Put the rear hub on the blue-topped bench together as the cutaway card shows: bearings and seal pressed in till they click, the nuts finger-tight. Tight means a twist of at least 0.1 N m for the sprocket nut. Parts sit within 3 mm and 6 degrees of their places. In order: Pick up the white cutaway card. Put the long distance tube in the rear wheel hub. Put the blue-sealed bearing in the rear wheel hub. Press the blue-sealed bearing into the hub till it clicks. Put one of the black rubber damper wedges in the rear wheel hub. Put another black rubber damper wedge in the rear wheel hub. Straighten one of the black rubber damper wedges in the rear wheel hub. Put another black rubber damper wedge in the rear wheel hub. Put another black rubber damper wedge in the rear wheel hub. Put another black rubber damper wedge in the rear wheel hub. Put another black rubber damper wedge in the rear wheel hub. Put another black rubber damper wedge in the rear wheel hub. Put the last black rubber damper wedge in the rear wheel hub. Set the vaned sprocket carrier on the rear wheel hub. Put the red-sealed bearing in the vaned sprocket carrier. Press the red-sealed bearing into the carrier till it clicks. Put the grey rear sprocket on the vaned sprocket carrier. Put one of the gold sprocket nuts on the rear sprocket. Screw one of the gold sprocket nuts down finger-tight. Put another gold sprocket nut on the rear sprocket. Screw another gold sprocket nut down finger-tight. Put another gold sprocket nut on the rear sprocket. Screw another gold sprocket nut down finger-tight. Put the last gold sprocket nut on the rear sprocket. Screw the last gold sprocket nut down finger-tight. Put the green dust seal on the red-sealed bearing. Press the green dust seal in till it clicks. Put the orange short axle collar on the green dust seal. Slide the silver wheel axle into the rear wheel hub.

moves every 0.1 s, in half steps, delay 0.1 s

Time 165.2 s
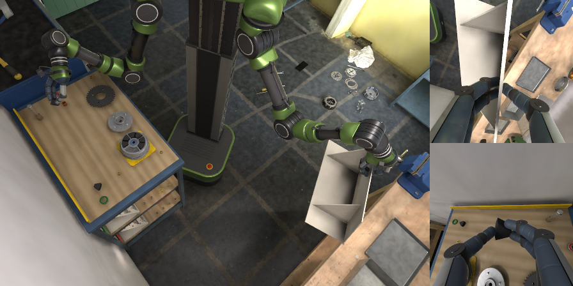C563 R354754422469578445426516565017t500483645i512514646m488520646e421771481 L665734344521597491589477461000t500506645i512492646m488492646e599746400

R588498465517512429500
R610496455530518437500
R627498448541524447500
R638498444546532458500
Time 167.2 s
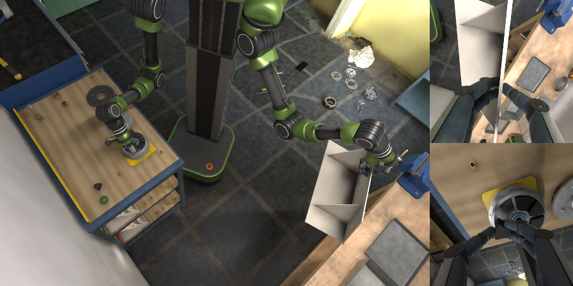C563 R430800393511599510452497588017t500483645i512513646m488520646e445775477 L665734344521597491589477461000t500506645i512492646m488492646e599746400

hold
hold
hold
hold
Rt500510497i500497499m500484494
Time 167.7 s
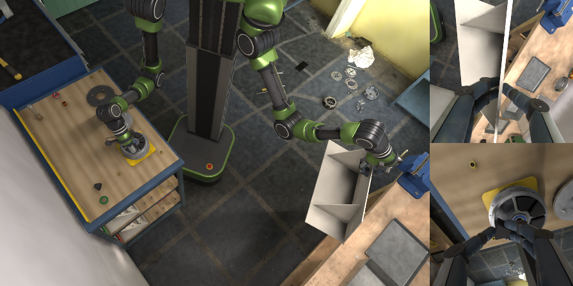C563 R430800393511599510452497588017t500483645i512513646m488520646e445775477 L665734344521597491589477461000t500506645i512492646m488492646e599746400

hold
hold
hold
hold
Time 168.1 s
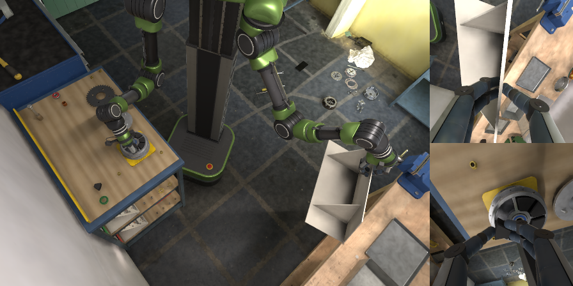C563 R429800393511599510452497588017t500482645i512513646m488520646e445775477 L665734344521597491589477461000t500506645i512492646m488492646e599746400

R497498503
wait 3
R496508501498496501500
R494516500498490501500
R494524500498488501500
R496524501498490501500
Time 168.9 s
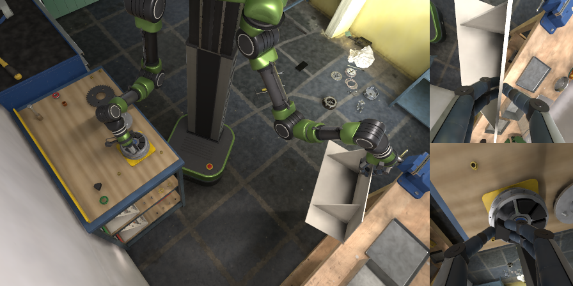C563 R429802392511599510448497586017t500482645i512513646m488520646e445775477 L665734344521597491589477461000t500506645i512492646m488492646e599746400

R499524502
R499520504
hold
R499504502
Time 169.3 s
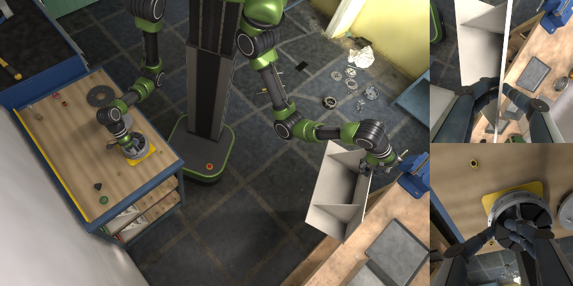C563 R429805392510599509446498584017t500482645i512513646m488519646e446775478 L665734344521597491589477461000t500506645i512492646m488492646e599746400

R499502502
hold
hold
Rt500508497i500498499m500489496
Rt500503499i500499500m500496499
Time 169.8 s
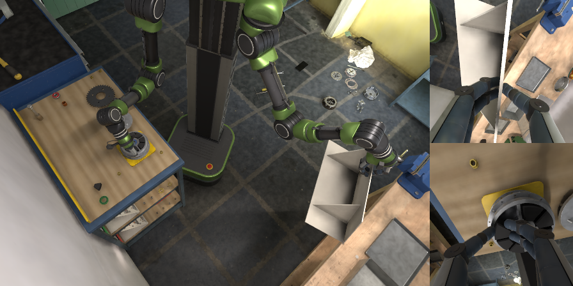C563 R429806392510599509447498584017t500482645i512513646m488519646e446775478 L665734344521597491589477461000t500506645i512492646m488492646e599746400

Rt500499500i500501500m500501500
Rt500498500i500502500m500502500
Rt500497500i500504500m500503500
Rt500496500i500505500m500504500
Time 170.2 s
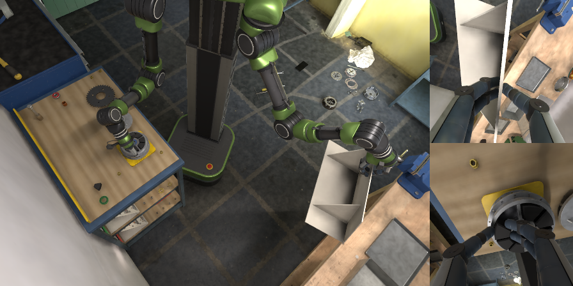C563 R429806392510599509447498584021t500480645i512515646m488522646e446775478 L665734344521597491589477461000t500506645i512492646m488492646e599746400

Rt500492500i500510501m500507500
Ri500509501m500504500
Ri500507501
Ri500504500
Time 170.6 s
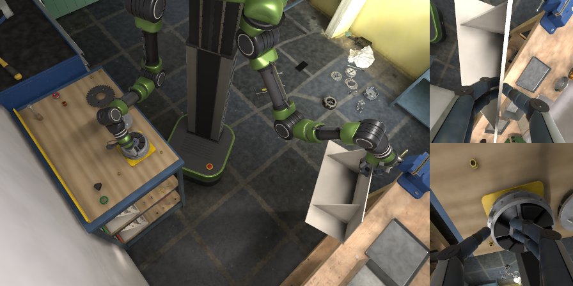C563 R429806392510599509447498584037t500472645i512525647m488527647e446775478 L665734344521597491589477461000t500506645i512492646m488492646e599746400

hold
hold
Ri500501500
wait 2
R499486502499494498500i500501500
R496476499500486500500
R487476489498468501500
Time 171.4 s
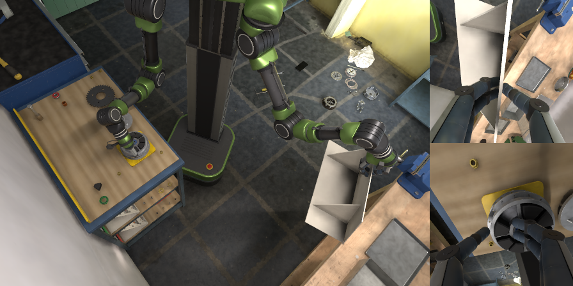C563 R429805392510599509445498583038t500472645i512527646m488527647e445775477 L665734344521597491589477461000t500506645i512492646m488492646e599746400

R480486481498452501500
R472496473498438501500
R469498469496430501500
R466500468487430504500
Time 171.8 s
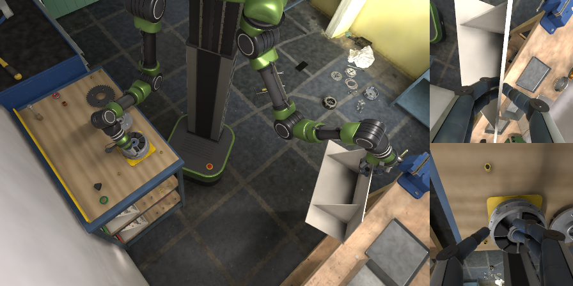C563 R426803389507599511426498568039t500472645i512527646m488527647e442774470 L665734344521597491589477461000t500506645i512492646m488492646e599746400

R464500469477434507500
R464500469466438514500
R465500470460442520500
R467502472458444526500
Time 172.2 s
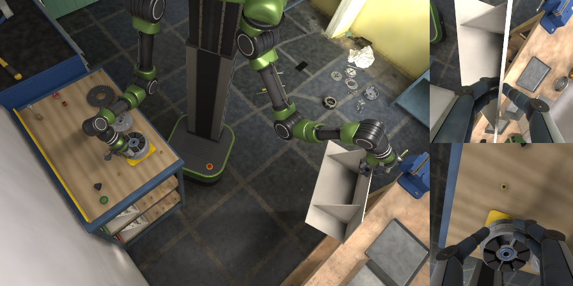C563 R420803383500600500405500532039t500472645i512527646m488527647e438772463 L665734344521597491589477461000t500506645i512492646m488492646e599746400

R470502473461444532500
R472502475467442536500
R475502476472442539500
R476502480476442542500
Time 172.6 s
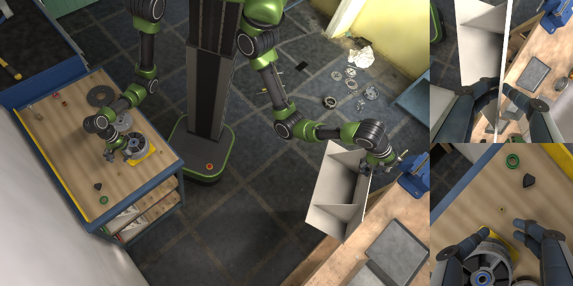C563 R413803376485595472402483495039t500472645i512527646m488527647e439773466 L665734344521597491589477461000t500506645i512492646m488492646e599746400

R478500481481442545500
R479500483486440546500
R481500485490440546500
R481502485496438545500
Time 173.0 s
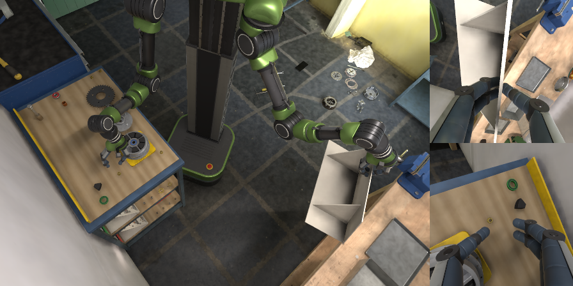C563 R410803372475586456415459468039t500472645i512527646m488527647e441773468 L665734344521597491589477461000t500506645i512492646m488492646e599746400

R483502484500438544500
R481500485506438542500
R481500485509438541500
R481500485513438540500
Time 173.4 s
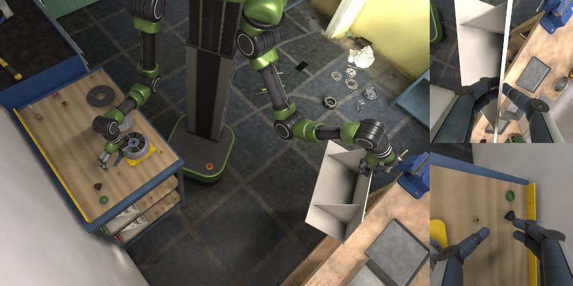C563 R406804369472578444451438439039t500472645i512527646m488527647e442773467 L665734344521597491589477461000t500506645i512492646m488492646e599746400

R481500485517438539500
R481500485523438537500
R481498483526438534500
R478498481531438531500
